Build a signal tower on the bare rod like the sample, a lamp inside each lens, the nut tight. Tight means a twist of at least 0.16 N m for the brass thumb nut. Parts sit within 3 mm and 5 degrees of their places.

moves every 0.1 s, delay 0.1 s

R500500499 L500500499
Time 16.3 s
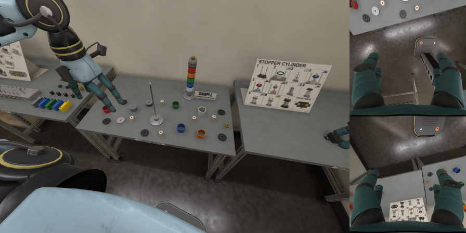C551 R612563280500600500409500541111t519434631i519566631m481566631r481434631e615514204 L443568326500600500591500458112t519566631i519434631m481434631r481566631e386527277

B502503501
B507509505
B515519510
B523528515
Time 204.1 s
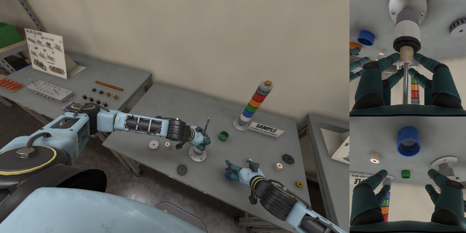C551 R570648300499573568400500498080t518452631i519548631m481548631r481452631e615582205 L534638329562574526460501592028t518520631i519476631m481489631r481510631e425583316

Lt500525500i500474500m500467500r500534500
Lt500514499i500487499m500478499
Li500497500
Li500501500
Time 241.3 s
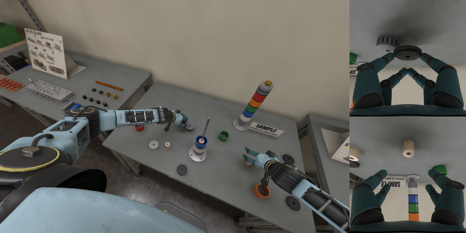C552 R598657312516573566403500524081t518452631i519549631m481548631r481452631e616585212 L512662372549572549429500570051t519533631i519466631m481494630r481506630e425590310

L526498490
L524499490m500504498
L521502491
L515505493
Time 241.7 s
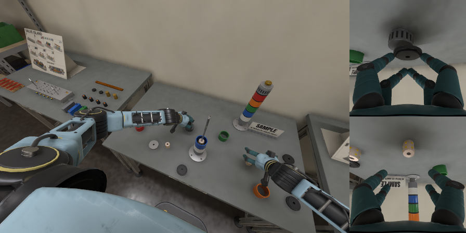C552 R598657312516573566403500524081t518452631i519549631m481548631r481452631e616585212 L521662369550572548430500571051t519533631i519466631m481494630r481506630e430593310

L509506496
L504505498
hold
hold
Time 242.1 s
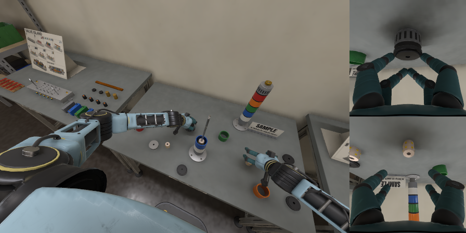C552 R598657312516573566403500524081t518452631i519549631m481548631r481452631e616585212 L523664368550572548430500571051t519533631i519466631m481494630r481506630e432594310

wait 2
L499500499i500505500m500503499r500496499
L500501499t500497499r500497499
L500502499
L500503499i500504500m500503499
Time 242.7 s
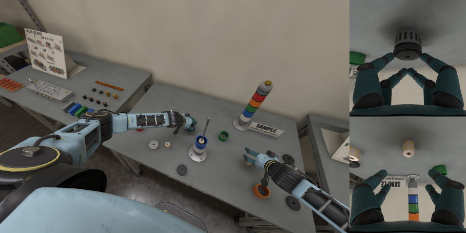C552 R598657312516573566403500524081t518452631i519549631m481548631r481452631e616585212 L523664368550572548430500571051t519533631i519466631m481493630r481507631e433594310

L499503499t500498500
L499503499
L500502499m500502499r500498499
L500502499
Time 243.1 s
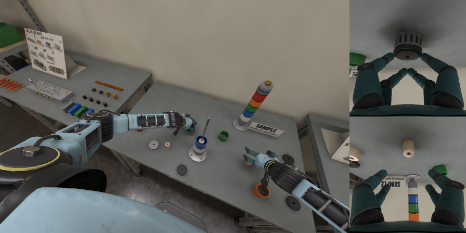C552 R598657312516573566403500524081t518452631i519549631m481548631r481452631e616585212 L523666368550572548430500571051t519533631i519465632m481493631r481507631e433595310

L500503499
L499504500i500504499
hold
hold
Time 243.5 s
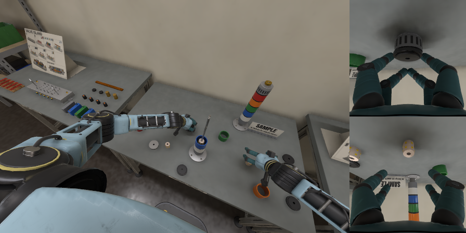C551 R599652314517573566403500525081t518452631i519549631m481548631r481452631e616581213 L525662371550572548431500572051t519533631i519466631m481493631r481507631e434591313

hold
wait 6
Lt500495499i500508499m500506497r500494497
Lt500494499i500510499m500508497r500492497
L499499499
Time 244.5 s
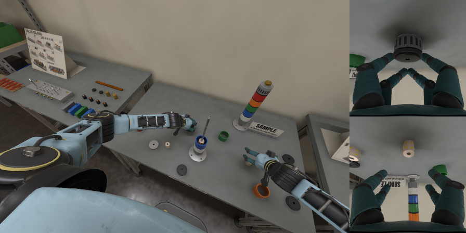C551 R599652314517573566403500525081t518452631i519549631m481548631r481452631e616581213 L525663371550572548431500572050t519532631i519466631m481494630r481506630e434591313

L499498499i500510499
L499497499
L499496500
L499495500
